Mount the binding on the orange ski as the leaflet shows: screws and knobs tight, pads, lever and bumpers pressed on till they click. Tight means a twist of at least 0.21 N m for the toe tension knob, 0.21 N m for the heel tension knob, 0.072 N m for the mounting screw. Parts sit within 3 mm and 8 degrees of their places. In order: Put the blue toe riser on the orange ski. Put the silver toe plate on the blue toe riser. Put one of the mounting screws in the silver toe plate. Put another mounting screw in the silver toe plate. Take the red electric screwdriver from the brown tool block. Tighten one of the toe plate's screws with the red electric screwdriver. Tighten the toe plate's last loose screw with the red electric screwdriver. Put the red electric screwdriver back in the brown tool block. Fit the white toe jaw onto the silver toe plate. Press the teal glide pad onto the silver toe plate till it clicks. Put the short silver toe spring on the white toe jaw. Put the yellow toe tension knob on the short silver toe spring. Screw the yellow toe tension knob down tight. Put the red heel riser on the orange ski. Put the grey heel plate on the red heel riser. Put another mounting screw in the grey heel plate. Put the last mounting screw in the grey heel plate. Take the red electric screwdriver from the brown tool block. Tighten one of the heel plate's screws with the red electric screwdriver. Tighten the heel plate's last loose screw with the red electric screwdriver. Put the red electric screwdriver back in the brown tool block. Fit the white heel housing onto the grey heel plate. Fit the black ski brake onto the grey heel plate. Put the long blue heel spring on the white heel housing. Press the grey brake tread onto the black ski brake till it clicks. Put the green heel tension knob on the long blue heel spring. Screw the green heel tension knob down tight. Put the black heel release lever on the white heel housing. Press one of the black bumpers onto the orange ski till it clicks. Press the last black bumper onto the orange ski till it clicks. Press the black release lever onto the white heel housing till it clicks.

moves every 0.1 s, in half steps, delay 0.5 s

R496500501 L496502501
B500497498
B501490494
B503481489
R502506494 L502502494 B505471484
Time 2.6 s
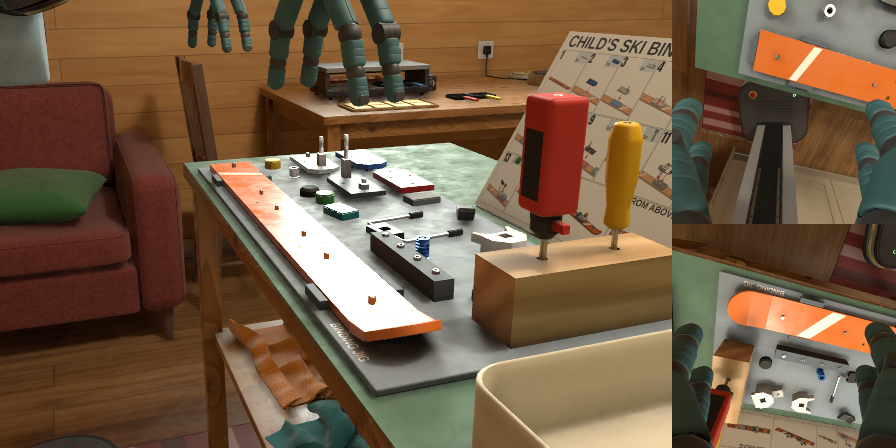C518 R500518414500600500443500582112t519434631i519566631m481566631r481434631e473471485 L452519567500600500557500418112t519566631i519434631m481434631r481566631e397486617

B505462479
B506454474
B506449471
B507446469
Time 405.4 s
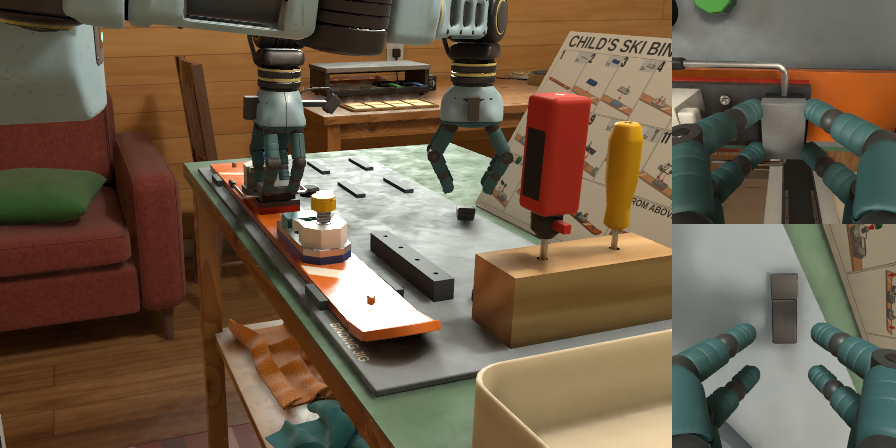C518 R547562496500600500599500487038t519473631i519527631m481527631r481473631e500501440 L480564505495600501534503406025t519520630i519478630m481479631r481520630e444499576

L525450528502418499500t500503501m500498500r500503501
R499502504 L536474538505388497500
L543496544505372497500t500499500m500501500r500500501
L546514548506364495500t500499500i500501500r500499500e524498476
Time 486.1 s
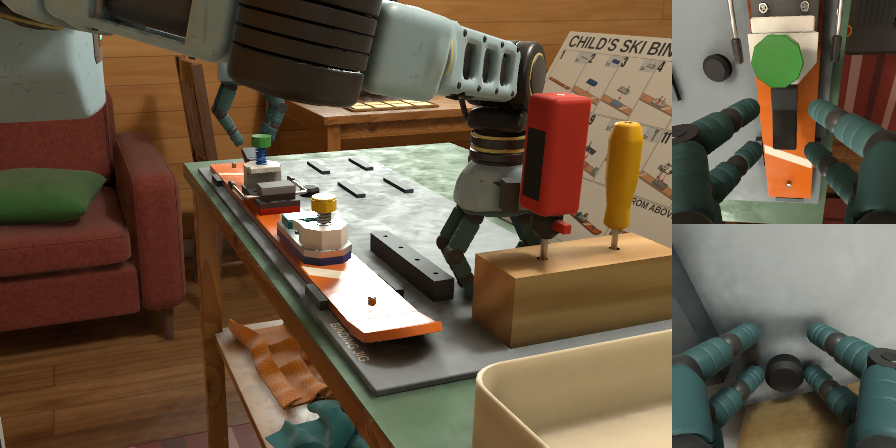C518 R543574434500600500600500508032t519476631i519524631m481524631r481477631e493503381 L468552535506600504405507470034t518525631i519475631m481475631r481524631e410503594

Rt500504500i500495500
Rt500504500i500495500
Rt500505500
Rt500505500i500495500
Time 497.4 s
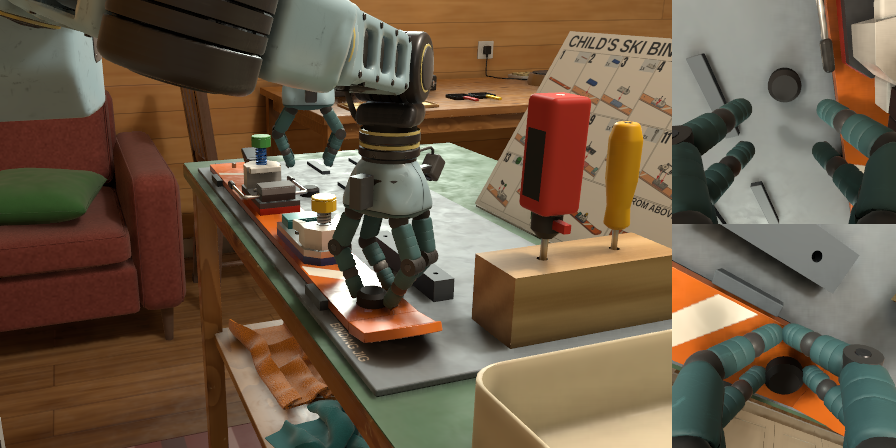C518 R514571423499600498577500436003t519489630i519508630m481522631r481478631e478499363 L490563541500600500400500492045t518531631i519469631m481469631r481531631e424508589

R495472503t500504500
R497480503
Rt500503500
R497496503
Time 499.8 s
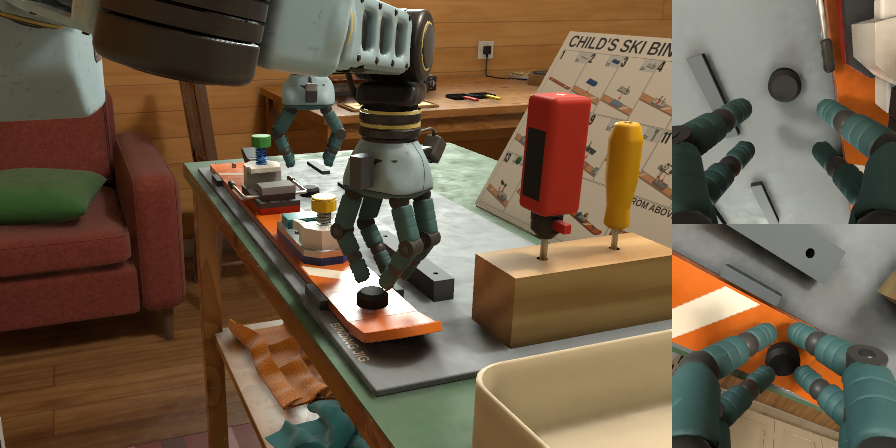C518 R513566423499600498577500436005t519489631i519509631m481517631r481484631e477498363 L490563541500600500400500492045t518531631i519469631m481469631r481531631e424508589

Rt500503500i500498499m500496500r500504500
Rt500503500m500497501r500503501
Rm500499502r500501502
Rm500498501r500502501
Rm500496500r500504500
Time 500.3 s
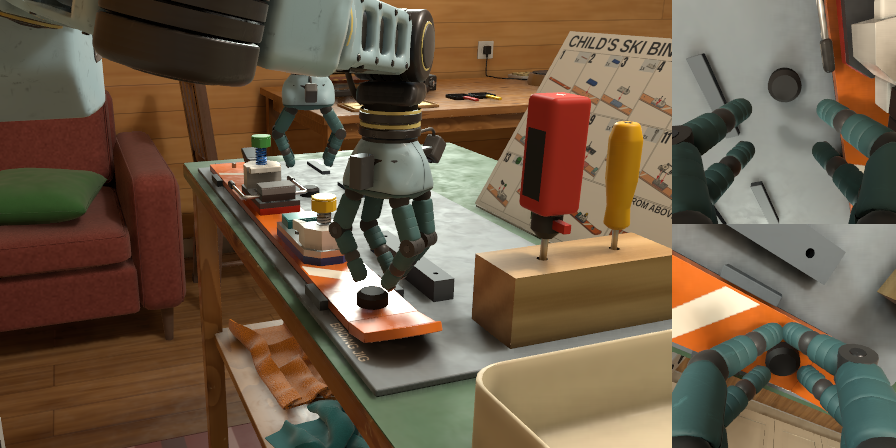C518 R513566423499600498577500436000t519493631i519506632m481518631r481482631e477498363 L490563541500600500400500492045t518531631i519469631m481469631r481531631e424508589

R496502505m500495500r500505500
R496504505m500495500r500505500
R496508505m500495500r500505500
R497512503m500496500r500505500
R497516503t500513494i500481490m500485492r500515492
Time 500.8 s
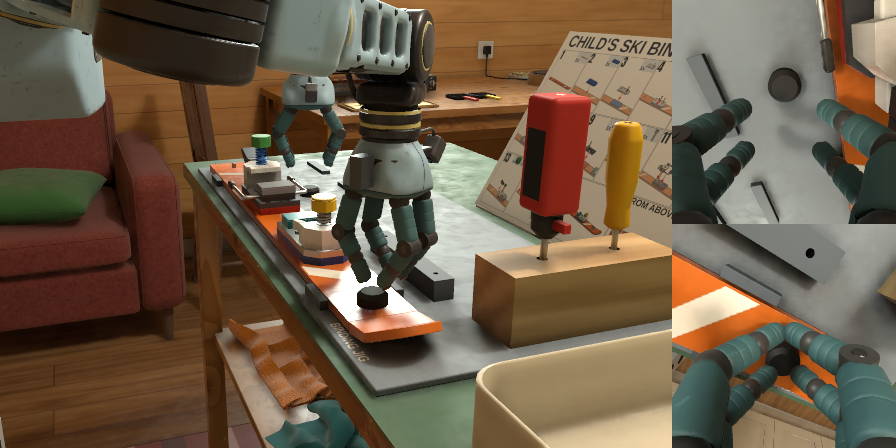C518 R513566423499600498577500436000t519494632i519507632m481512631r481487631e477498363 L490563541500600500400500492045t518531631i519469631m481469631r481531631e424508589

R497516503t500523486i500466477m500470479r500530479
Rt500529479i500458464m500461467r500539467
R497510503t500529478i500457462m500461466r500538466
hold
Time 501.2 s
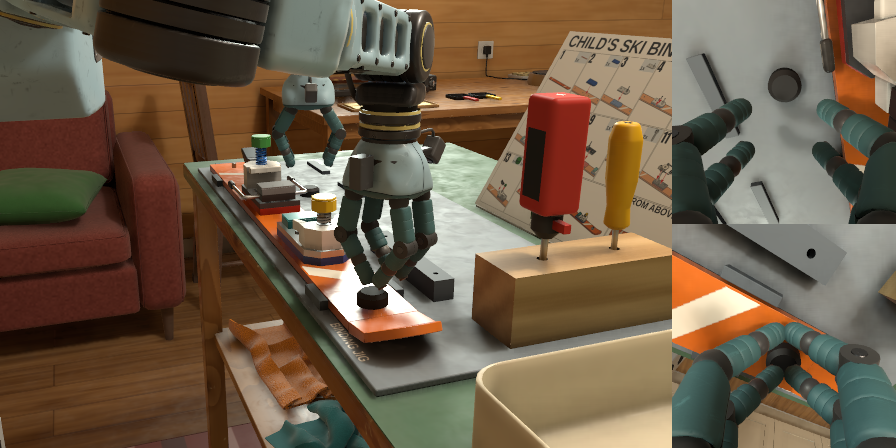C518 R513567423499600498577500436000t519494632i519507632m481507631r481493631e477498363 L490563541500600500400500492045t518531631i519469631m481469631r481531631e424508589

hold
R497512503
R497514503
hold
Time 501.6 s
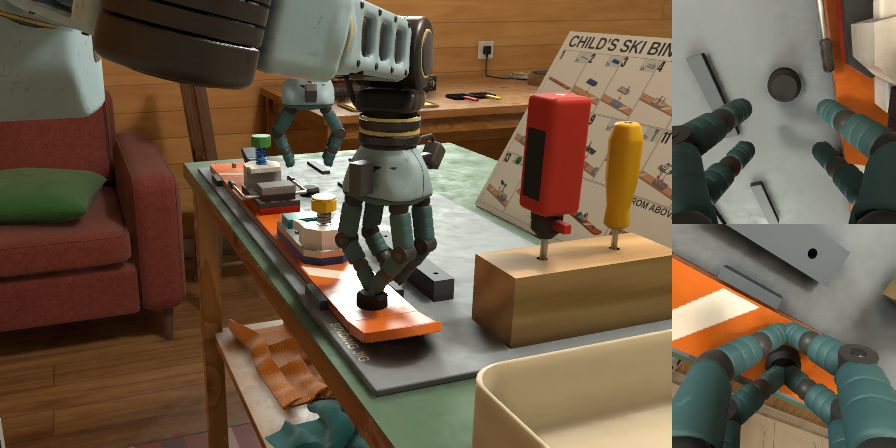C518 R513568423499600498577500436000t519497630i519506632m481505630r481495630e477498363 L490563541500600500400500492045t518531631i519469631m481469631r481531631e424508589

hold
R497492503t500527481i500458463m500463468r500537468 L499518502
R497472503t500517488i500468476m500473480r500527480 L500534500
R497456503t500495498i500495494m500499496r500501496 L498550499
R496450505t500479501i500517499m500519501r500481501 L496556501
R494464505t500479501i500521500m500521501r500479501 L493552502
Rt500483502i500520502 L495542503
Rm500510501r500490501 L498530501
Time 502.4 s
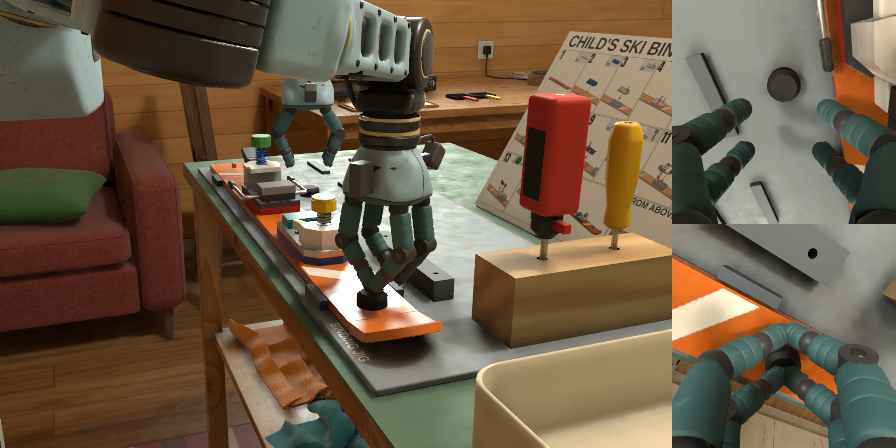C518 R513568423498600498577500436000t519497630i519506632m481504630r481495630e478498363 L490563541500600500400500492045t518531631i519469631m481469631r481531631e424508589

hold
hold
L497504503t500495500i500505500m500505500r500495500
hold
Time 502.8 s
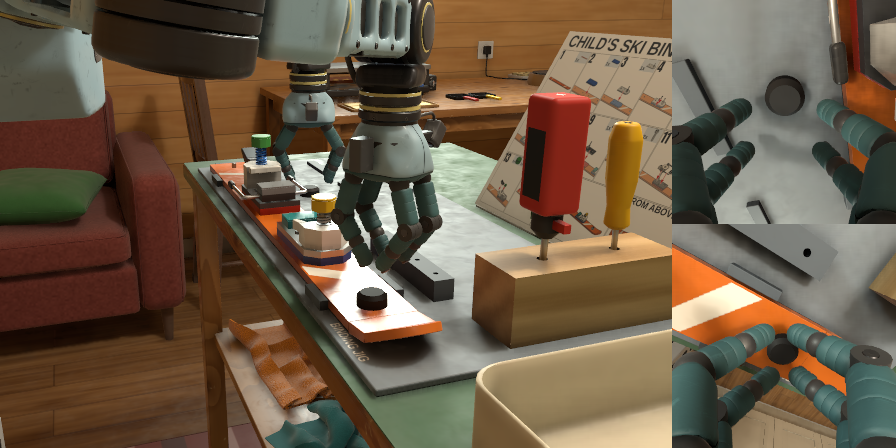C518 R513561423499600498577500436017t519482630i519515630m481516630r481484630e477497362 L490571541500600500400500492045t518531631i519469631m481469631r481531631e424511588

Lt500494500i500505500r500495500
Lt500494500i500505500m500505500r500495500
Lt500494500i500505500m500505500r500495500
Lt500494500i500505500m500505500r500495500
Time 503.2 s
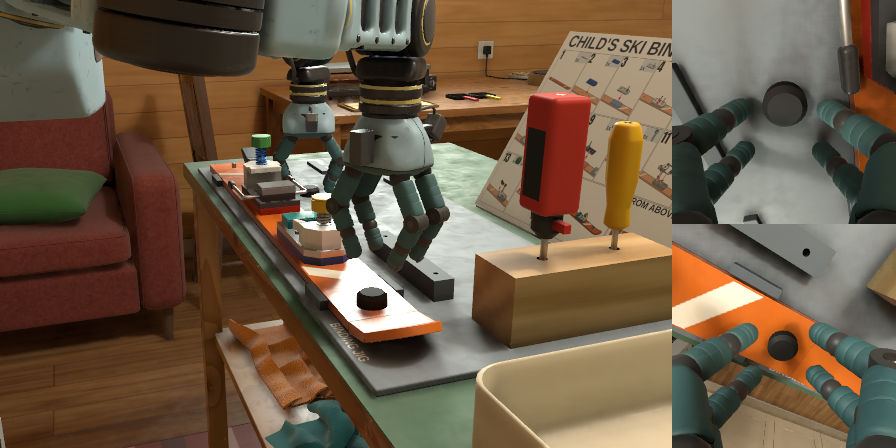C518 R513561423499600498577500436036t519474631i519526631m481525631r481475631e477496362 L490574541500600500400500492045t518531631i519469631m481469631r481531631e424512587

Lt500494500i500505500m500505500r500495500
Lt500500499i500501500m500505500r500495500
Lm500505500r500495500
Li500501499m500505500r500495500
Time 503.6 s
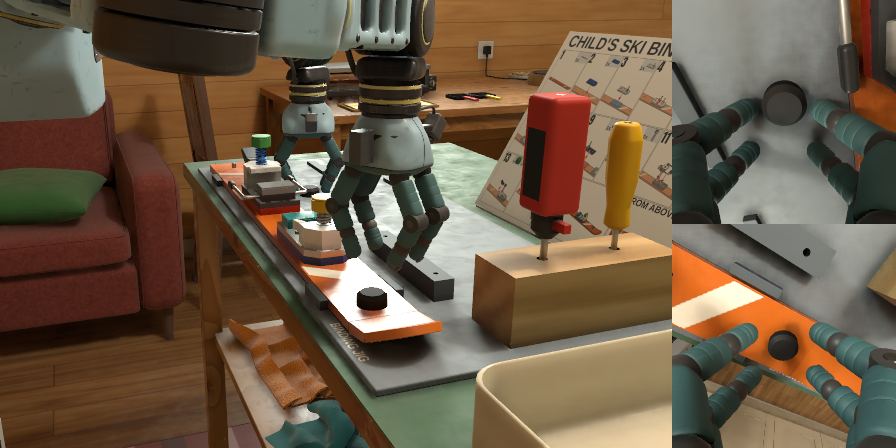C518 R513561423499600498577500436036t519474631i519526631m481525631r481475631e477496362 L490574541500600500400500492034t518525631i519474631m481474631r481526631e424512588

Lm500505500r500495500
Lm500505500r500495500
Lm500505500r500495500
Lt500501500m500505500r500495500
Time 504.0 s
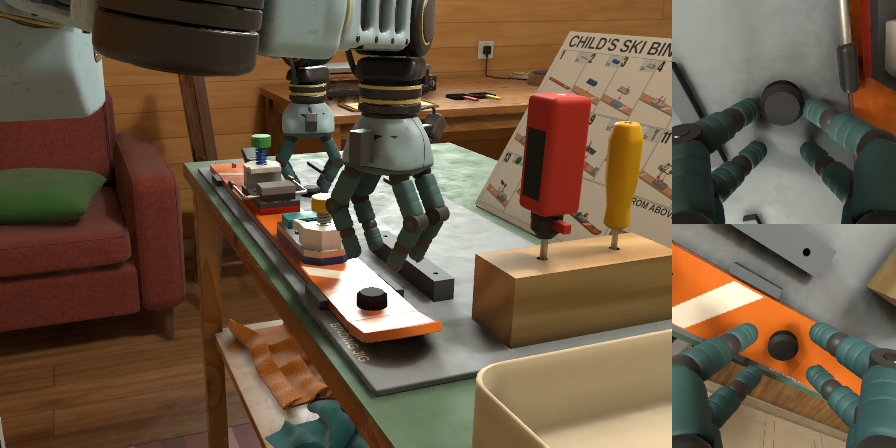C518 R513561423499600498577500436036t519474631i519526631m481525631r481475631e477496362 L490574541500600500400500492028t518521632i519476632m481479631r481520631e424512588

Lm500505500r500495500
Lm500505500r500495500
Lm500505500r500495500
Lm500505500r500495500
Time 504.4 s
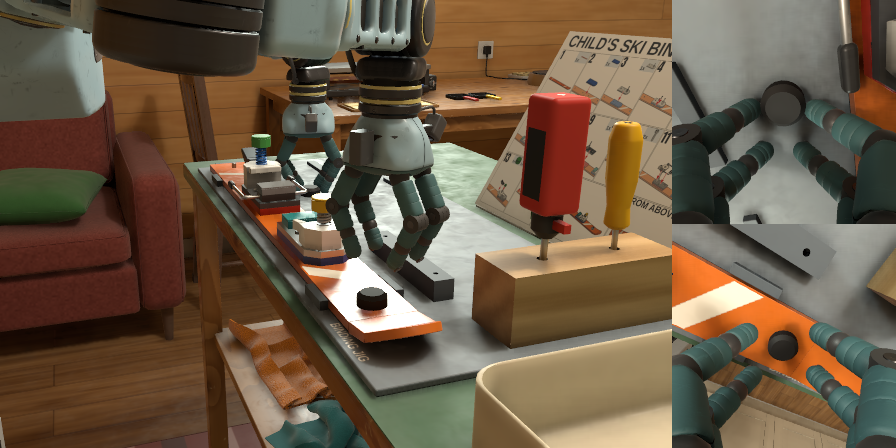C518 R513561423499600498577500436036t519474631i519526631m481525631r481475631e477496362 L490574541500600500400500492030t518522631i519476631m481485631r481515631e424512588

Lt500499500i500503500m500502499r500497499
Lt500494499i500510498m500508496r500492496
Lt500490497i500516495m500514493r500486492
Lt500488496i500517494m500515492r500484491
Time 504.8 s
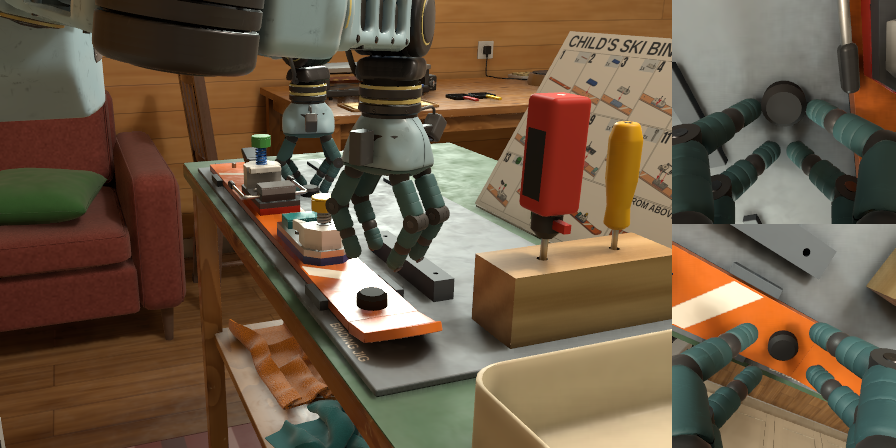C518 R513561423499600498577500436036t519474631i519526631m481525631r481475631e477496362 L490574541500600500400500492031t518523631i519476631m481490631r481509631e424512588

Lm500515492r500485492
L498500501
L498488501
L497468503
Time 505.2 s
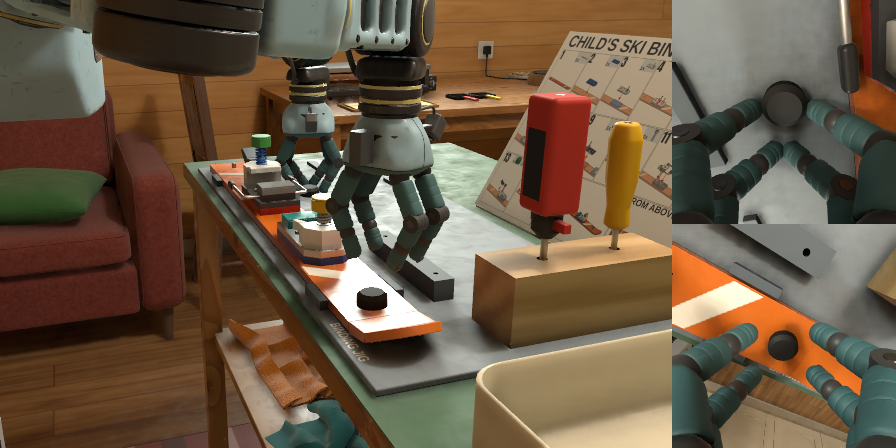C518 R513561423499600498577500436036t519474631i519526631m481525631r481475631e477496362 L490574541500600500400500492029t518523631i519478631m481493631r481506631e424512588

L494434506t500493499i500511497m500510496r500490496
L487408515500498500500t500496500i500506499m500506498r500494498
L461408540500494500500t500496499i500507498m500507497r500493497
L435426570500488500500t500494498i500509497m500509496r500491496
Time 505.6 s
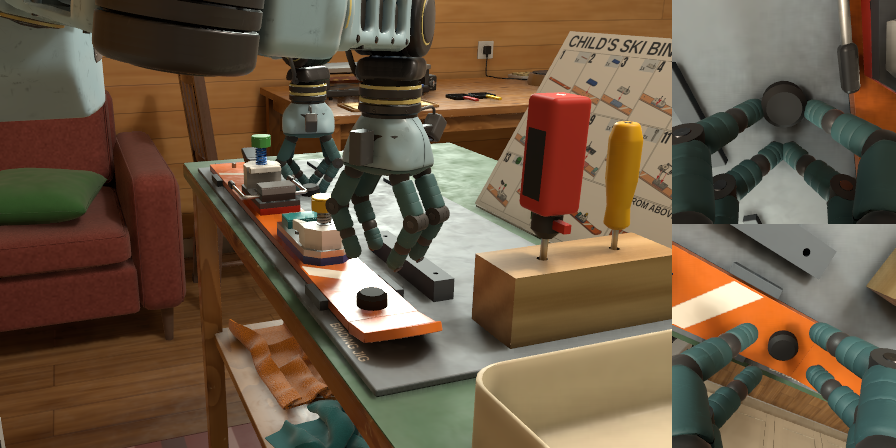C518 R513561423499600498577500436036t519474631i519526631m481525631r481475631e477496362 L490574541500600500400500492025t518521630i519479631m481494630r481505630e424512588

L410466598499482502500t500493498i500511497m500511495r500489495
L392502614499480502500t500492498i500513496m500512494r500488494
L384528621499478502500t500491497i500514495m500514493r500486493
L383540623499478502500t500490497i500516494m500515492r500485492
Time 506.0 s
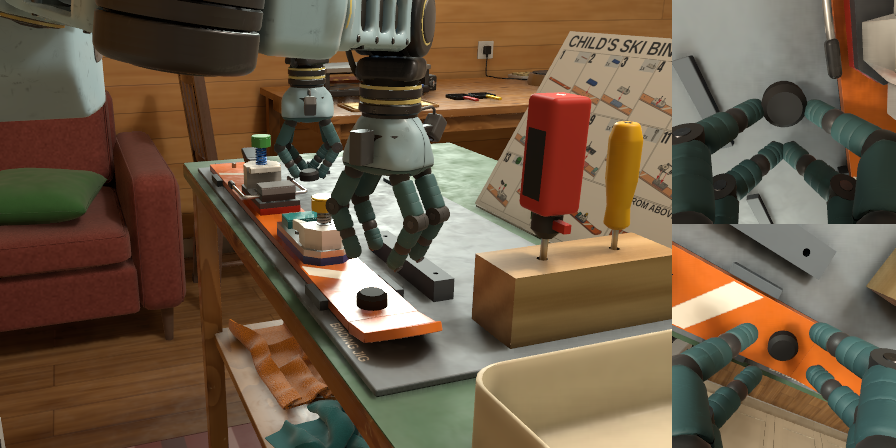C518 R513561423498600498577500436036t519474631i519526631m481525631r481475631e477496362 L489563542500600500400501491027t518522631i519479631m481494631r481506631e421507590

L384544621499478502500
L390542615499478502500
L404536596499482502500t500493498i500510497m500510495r500490495
L425528573499486502500t500494499i500509498m500508496r500492496
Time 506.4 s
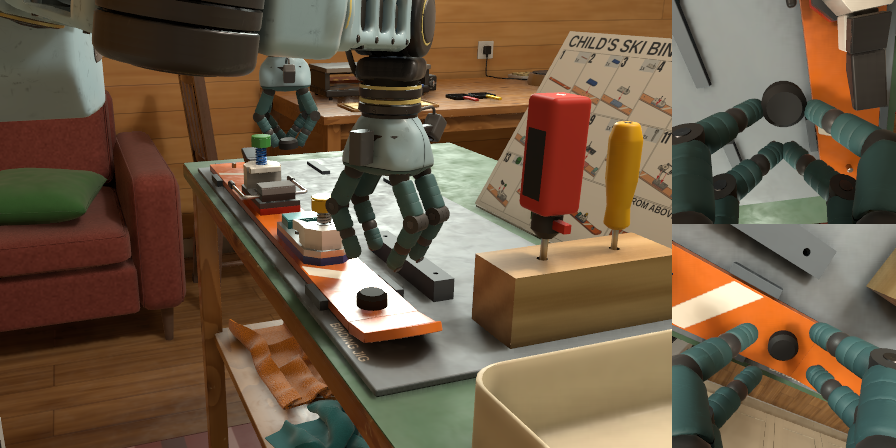C518 R513561423498600498577500436036t519474631i519526631m481525631r481475631e477496362 L478557553501600500401501484026t518521631i519479631m481494631r481505631e408503595

L452518546t500496499i500506498m500506497r500494497
L475512526
Li500507498
hold
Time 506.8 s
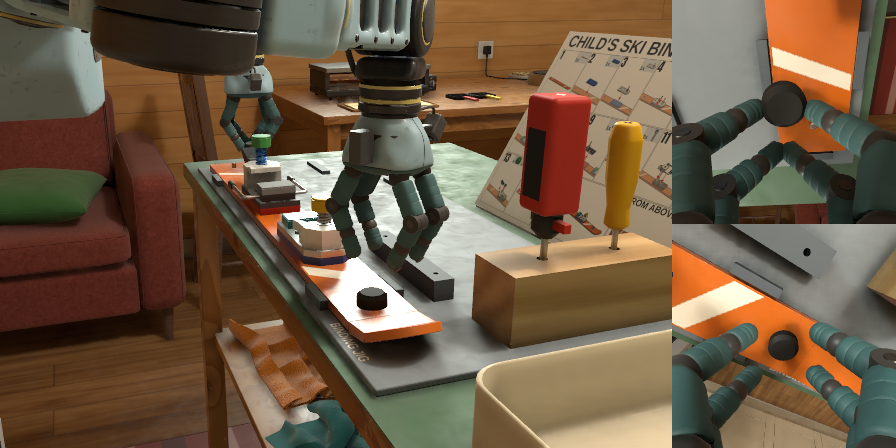C518 R513561423498600498577500436036t519474631i519526631m481525631r481475631e477496362 L461563572501600500404501472025t518521630i519480630m481494630r481505631e385497596

hold
hold
hold
hold
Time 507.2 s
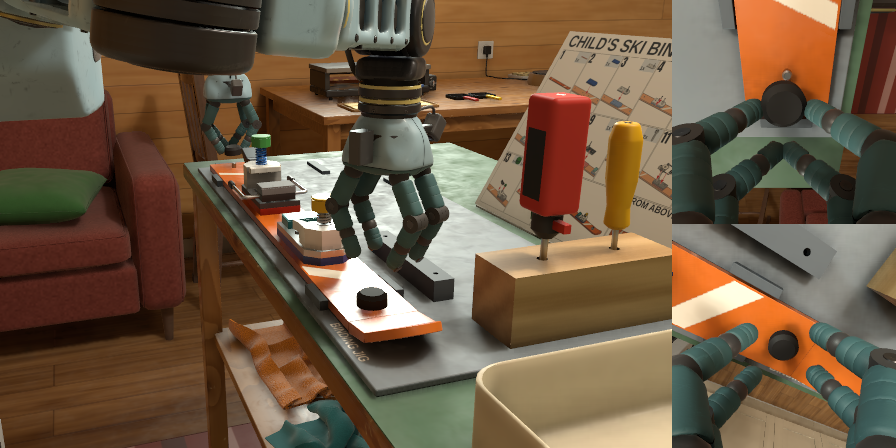C518 R513561423498600498577500436036t519474631i519526631m481525631r481475631e477496362 L452566582500600500406500467026t518521631i519479631m481494631r481506631e377493594

L498504499
hold
L500504500
L500504500
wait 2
L502508486491500503500
L506512473483500507500
L506516473483500507500
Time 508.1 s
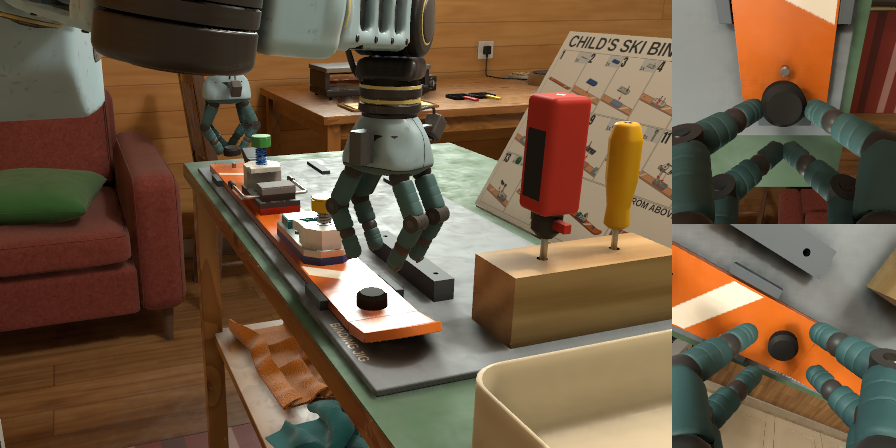C518 R513561423499600498577500436036t519474631i519526631m481525631r481475631e477496362 L452566582500600500406500467026t518521631i519479631m481493630r481506631e376493594

L505516485
L500516494
L498516499
L498520499
L498522501
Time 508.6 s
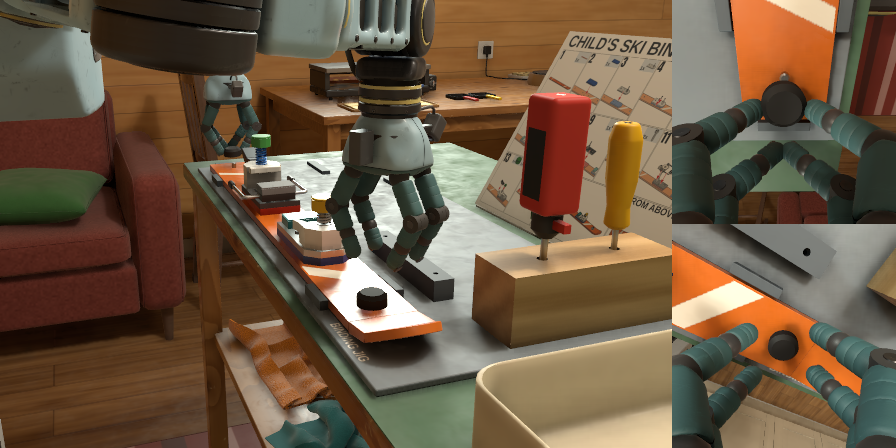C518 R513561423499600498577500436036t519474631i519526631m481525631r481475631e477496362 L452567579498600496406497466026t518521631i519479631m481493630r481506631e379494595

L499518502
hold
hold
L498506501t500495499i500508498m500507497r500492497
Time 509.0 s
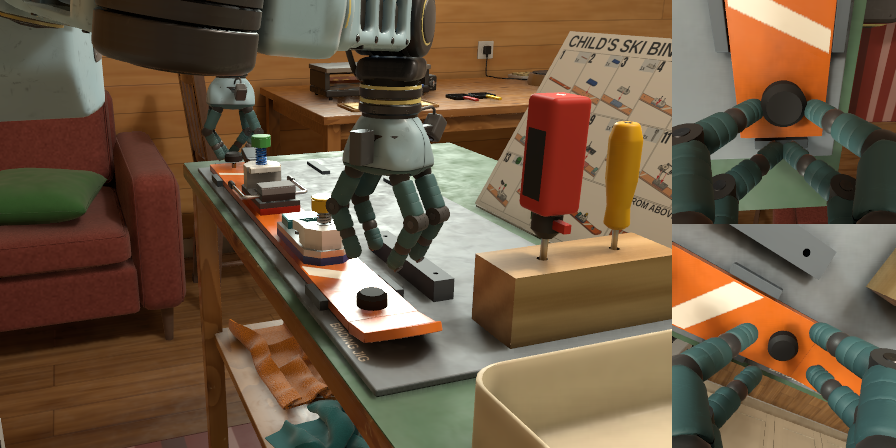C518 R513561423499600498577500436036t519474631i519526631m481525631r481475631e477496362 L453569578496600493406494467026t518521631i519479631m481493630r481506631e380495595

Lt500494498i500509497m500509496r500491495
Lt500493498i500511497m500510495r500489495
Lt500494499i500509498m500508497r500491496
L498504501t500498500i500503499m500503499r500497499
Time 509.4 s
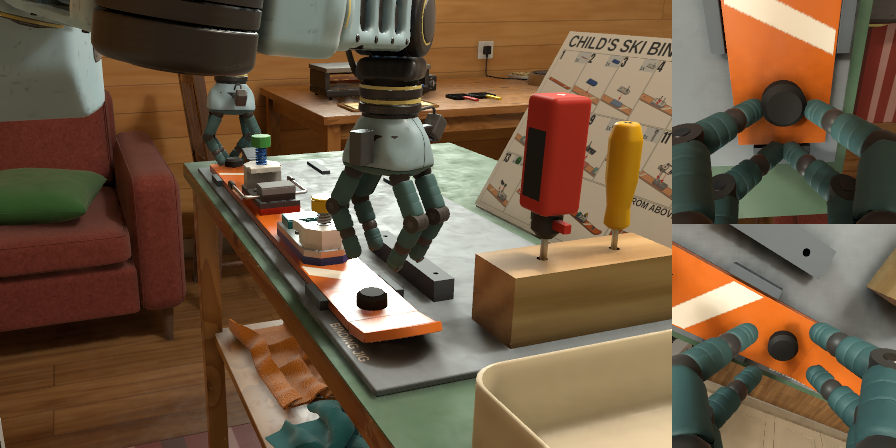C518 R513561423498600498577500436036t519474631i519526631m481525631r481475631e477496362 L453571578496600493406494467026t518521631i519479631m481494630r481506631e380495595

Lt500501500i500499500m500499500r500501500
Lt500504500i500497500m500496500r500504500
Lt500506500i500495500m500494500r500505500
Lt500512500i500488500m500479501r500521500
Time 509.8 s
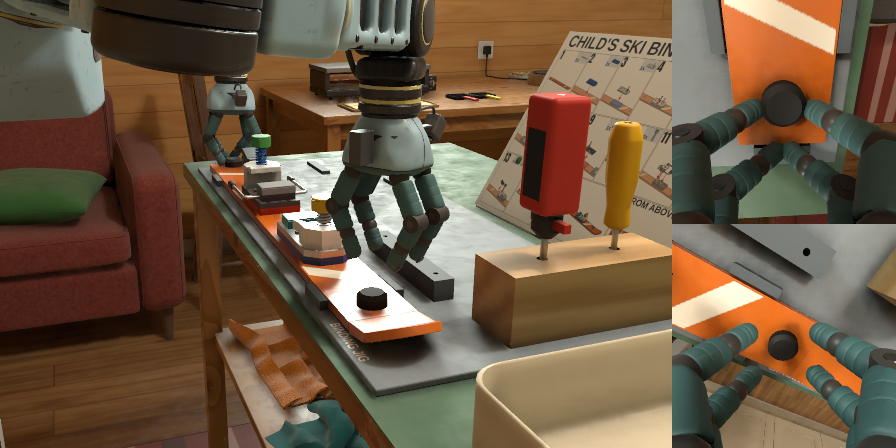C518 R513561423499600498577500436036t519474631i519526631m481525631r481475631e477496362 L453571578496600493406494467026t518521630i519479631m481494630r481505630e380495595

L499500502t500507500i500491500m500476501r500520500
L500486500t500501500i500492500m500474500
L502472501i500501500m500479499
L500472500i500503500m500493500
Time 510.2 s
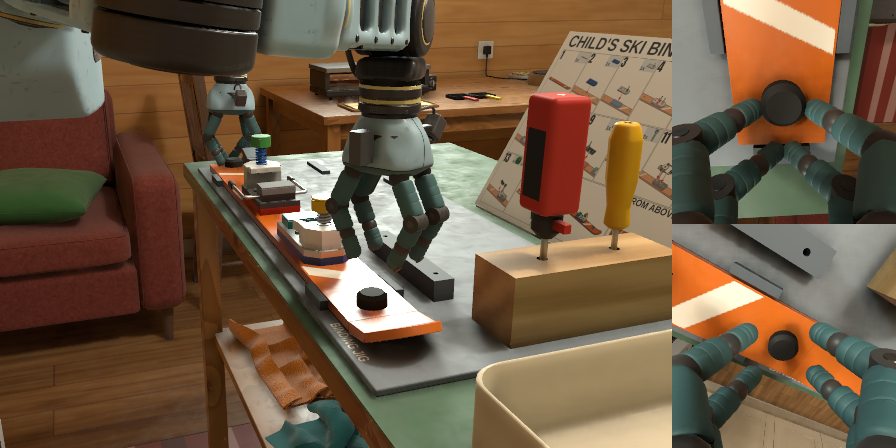C518 R513561423499600498577500436036t519474631i519526631m481525631r481475631e477496362 L453571578496600493406494467031t518524631i519477631m481492630r481508631e380495595

L500482500t500499500m500503500
Lm500507501r500501500
Lt500495500i500505500m500505501r500495500
Lm500505500
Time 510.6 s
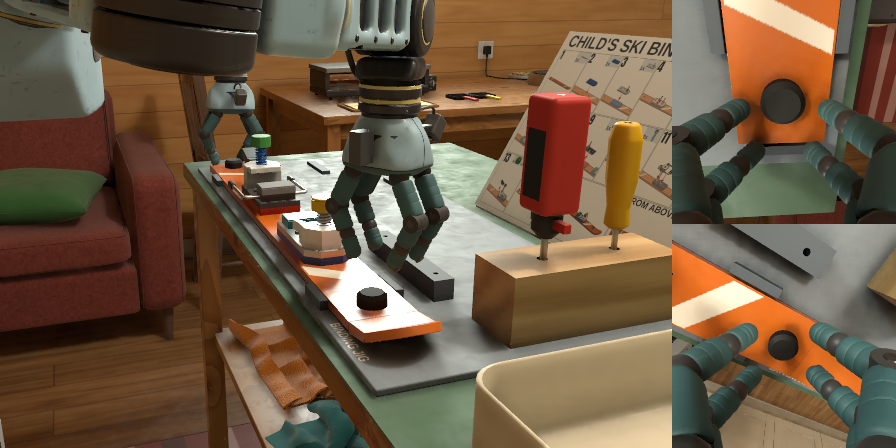C518 R513561423499600498577500436036t519474631i519526631m481525631r481475631e477496362 L453570577496600493406494467047t518531631i519468631m481473631r481526631e380495595

Lt500495500i500505500m500505500
Lt500495500i500505500m500505500r500495500
Lt500495500i500505500m500505500r500495500
Lt500495500i500505500m500505500
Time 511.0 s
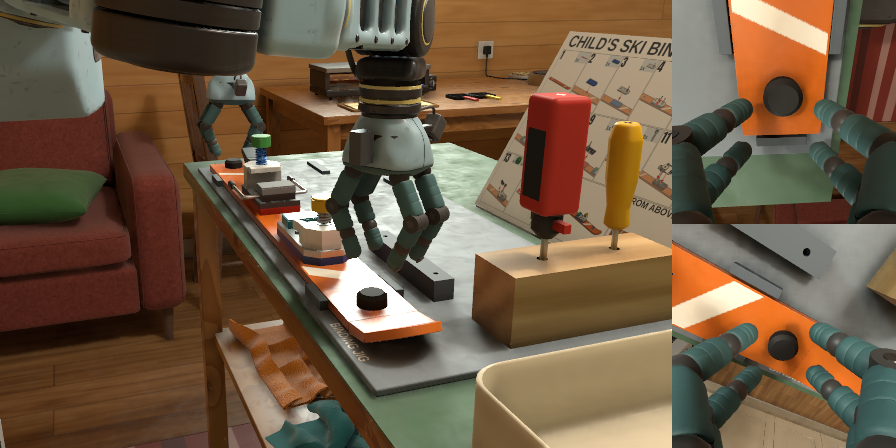C518 R513561423499600498577500436036t519474631i519526631m481525631r481475631e477496362 L453566577496600493406494467042t518529631i519470631m481469631r481529631e379494595

Lt500495500i500505500m500505500r500495500
Lt500495500i500505500m500505500r500495500
Lt500495500i500505500m500505500
Lt500495500i500504500m500505500r500495500
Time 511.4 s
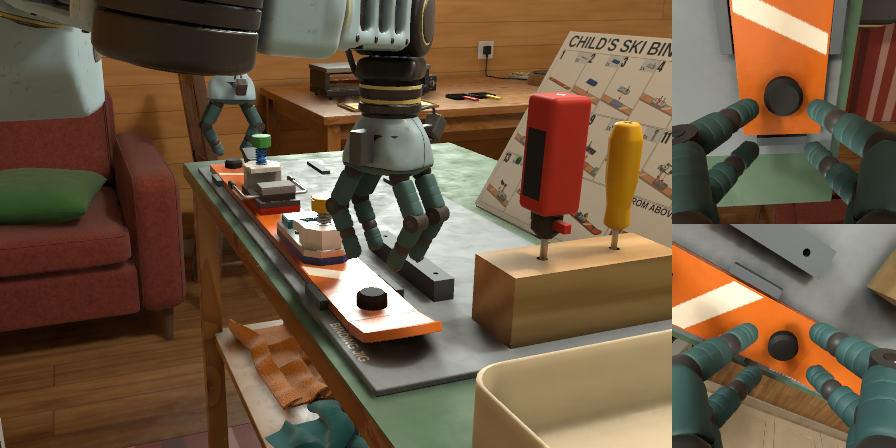C518 R513561423498600498577500436036t519474631i519526631m481525631r481475631e477496362 L453566577496600493406494467030t518522631i519476631m481474631r481523631e380494595

Lt500495500i500505500m500505500r500495500
Lt500495500i500504500m500505500
Lt500495500i500504500m500505500r500495500
Lt500495500i500505500m500505500r500495500
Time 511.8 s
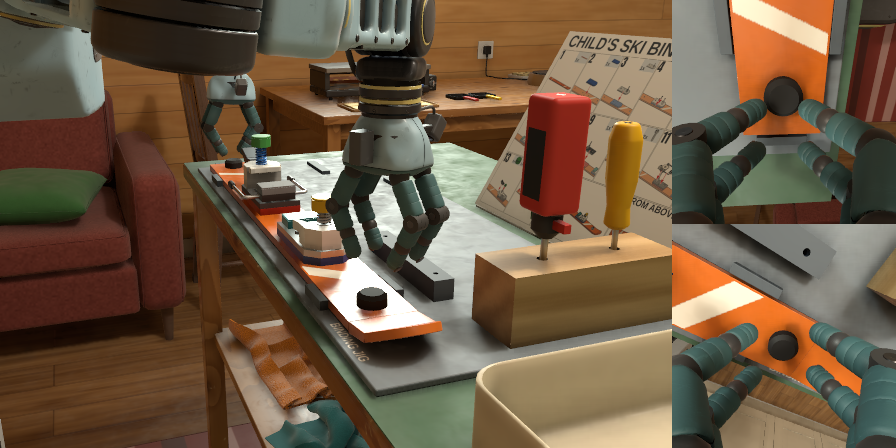C518 R513561423498600498577500436036t519474631i519526631m481525631r481475631e477496362 L453566577496600493406494467020t518517631i519481631m481479631r481518631e380494595

Lt500495500m500505500
Lt500496500i500505500m500505500r500495500
Li500505500m500505500r500495500
L498506501i500505500m500505500
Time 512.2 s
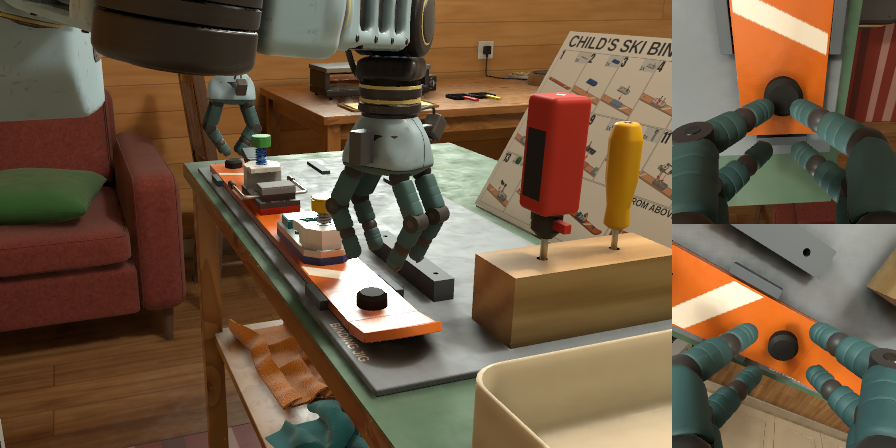C518 R513561423498600498577500436036t519474631i519526631m481525631r481475631e477496362 L453566577496600493406494467009t518511631i519486631m481484631r481513631e380494595

Li500505500m500505500
L498510501t500495498i500506497m500506498r500494497
L499514502t500485492i500521488m500520489r500480488
L499518502t500477485i500533476m500532477r500467476
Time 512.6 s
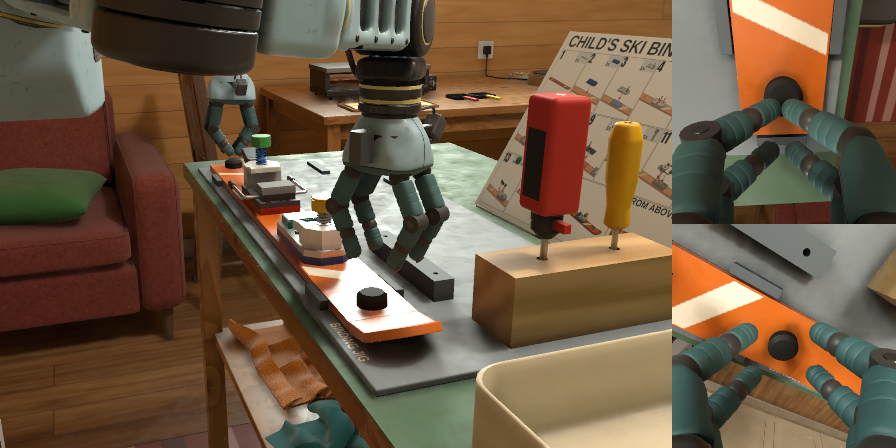C518 R513561423499600498577500436036t519474631i519526631m481525631r481475631e477496362 L453566577496600493406494467000t518505631i519490631m481490631r481508631e380494595

L499518502t500470478i500541464m500540465r500459464
L498516501t500471479
Li500540465
Lr500461465
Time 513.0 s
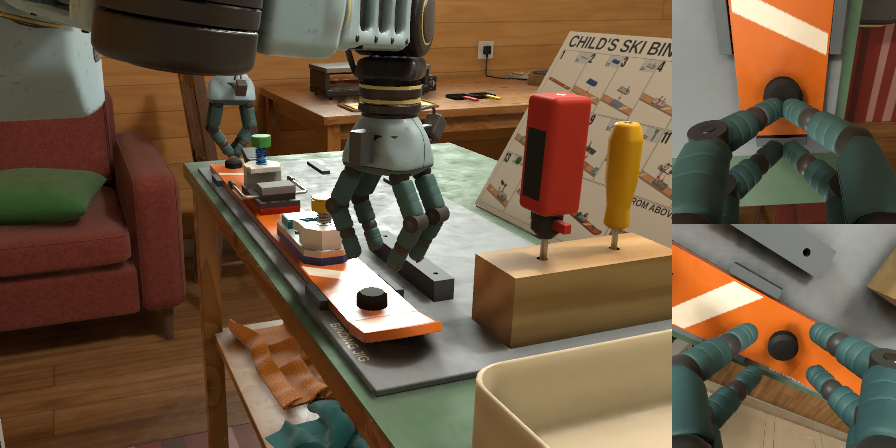C518 R513561423499600498577500436036t519474631i519526631m481525631r481475631e477496362 L453567577496600493406494467000t518506632i519493632m481493632r481506632e380495595

hold
hold
L496490501t500476483i500536471m500535471r500465471
L496464501t500494494i500516489m500516489r500485489
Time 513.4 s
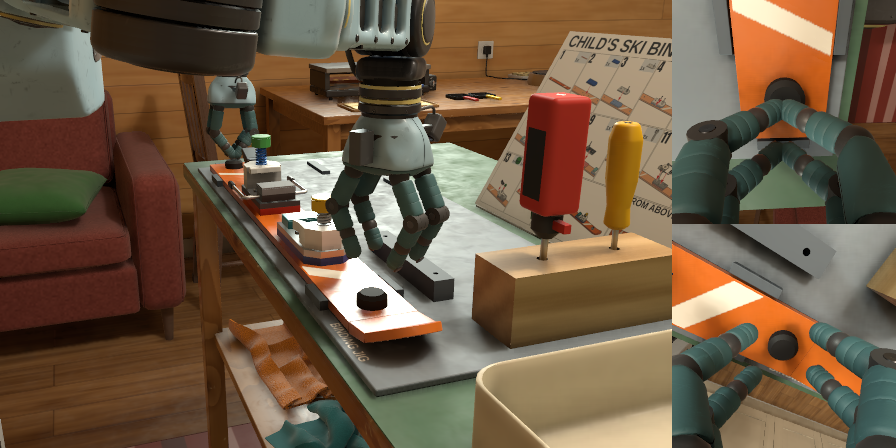C518 R513561423499600498577500436036t519474631i519526631m481525631r481475631e477496362 L453568577497600493406494466000t518503630i519494630m481494630r481503630e380495595

L498432501499500502500t500516500i500489499m500488499r500513499
L498412501t500522501i500478501m500478501r500524501
L498416499t500521502r500523502
L498432501i500483502
L498458501
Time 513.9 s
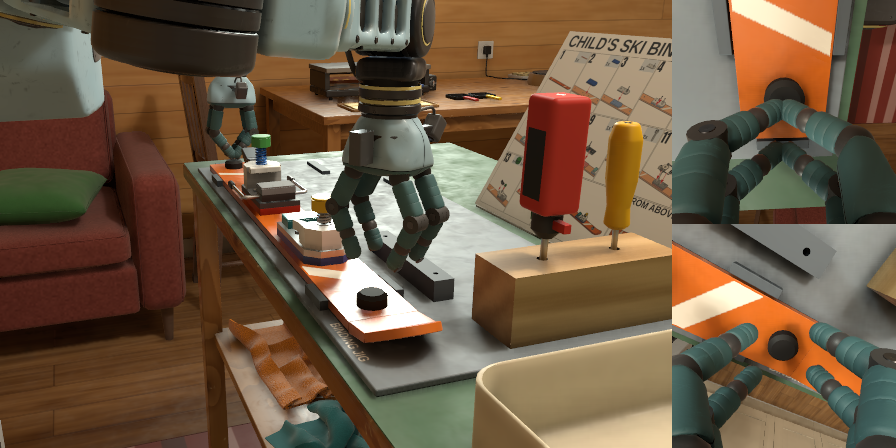C518 R513561423498600498577500436036t519474631i519526631m481525631r481475631e477497362 L453567577497600492406494467000t518504630i519494630m481494630r481504630e379495595

Lt500502500
hold
hold
L499502502
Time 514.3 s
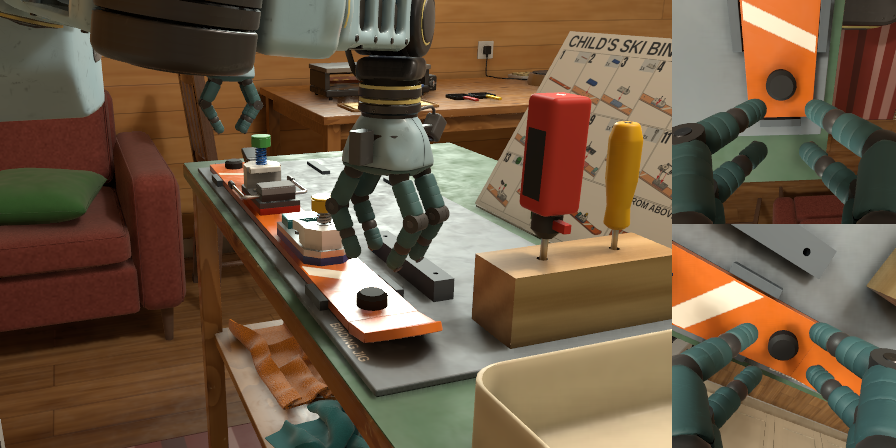C518 R513561423499600498577500436036t519474631i519526631m481525631r481475631e477496362 L453555577497600493406494466031t518525631i519477631m481477631r481523631e378492594

hold
R497496503t500496500i500504500m500505500r500495500
R497476503
R499452504m500504500r500496500
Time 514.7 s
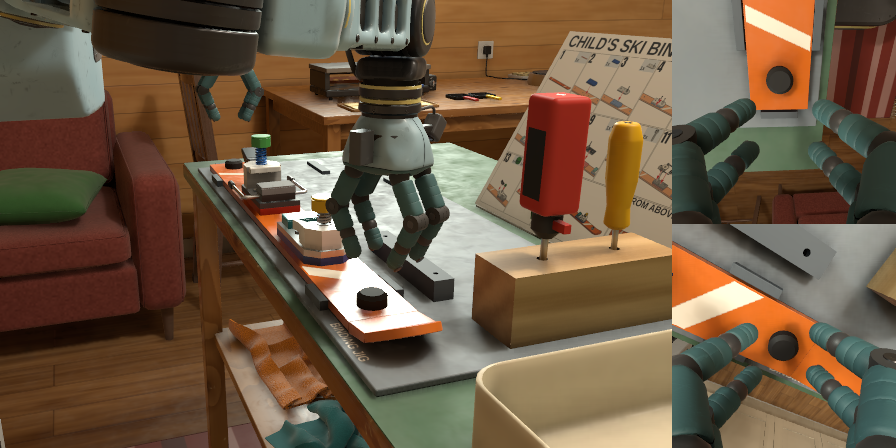C518 R513561423498600498577500436036t519474631i519526631m481525631r481475631e477496362 L453551577496600493406494466039t518528631i519472631m481473631r481528631e377492594

R498434506 L498504501
R498430506
R496448505
hold
hold
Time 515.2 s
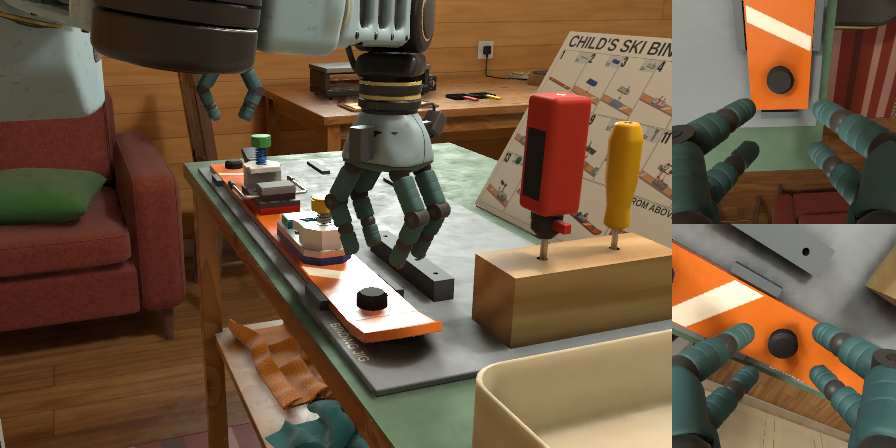C518 R513558423499600498577500436042t519471631i519529631m481529631r481471631e476496362 L453550577496600493406494466039t518528631i519472631m481472631r481528631e377492594

hold
hold
hold
L503504490498476501500t500499500i500501500m500501500r500499500
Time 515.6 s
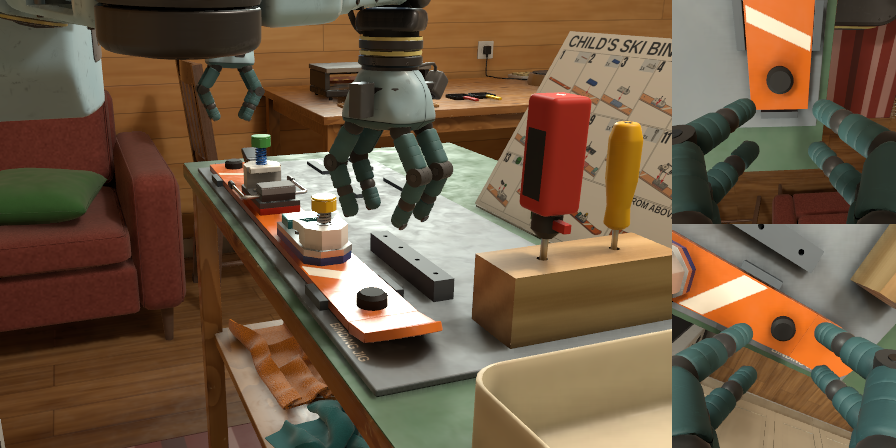C518 R513549423499600498577500436043t519470631i519529631m481530631r481470631e477494362 L453551577496600493406494466039t518528631i519472631m481472631r481528631e377492594

L506504479498448501500
L512504462499412504500
L517504451498386508500
R497500503 L519504443497368510500
L521504439495360511500
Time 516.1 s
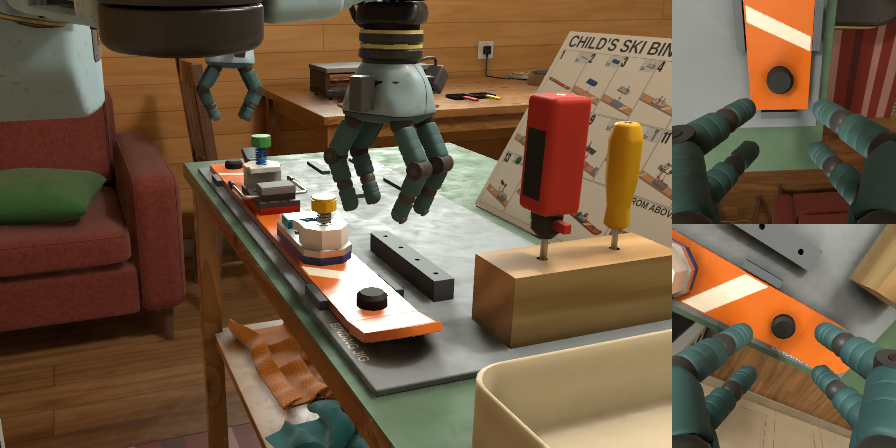C518 R513548423499600498577500436043t519470631i519530631m481530631r481470631e477494362 L453551577496600493406494466039t518528631i519472631m481472631r481528631e377492594

L521504437495356511500
L521502437493356510500e564518511
L519502437492356512500
L521502437492356514500
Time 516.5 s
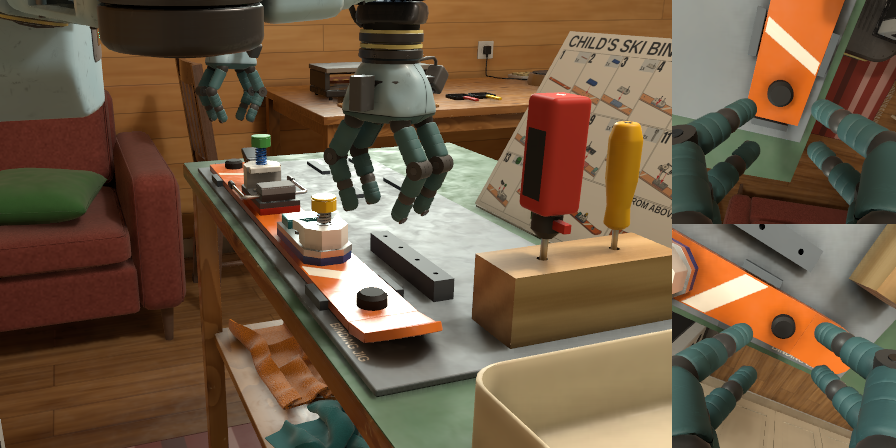C518 R513548423499600498577500436043t519470631i519530631m481530631r481470631e477494362 L455551572497600491425492434038t518527631i519473631m481473631r481527631e379492595

L521504437491356516500
L521504437488356517500
L521504439488356517500
L519502439488356519500
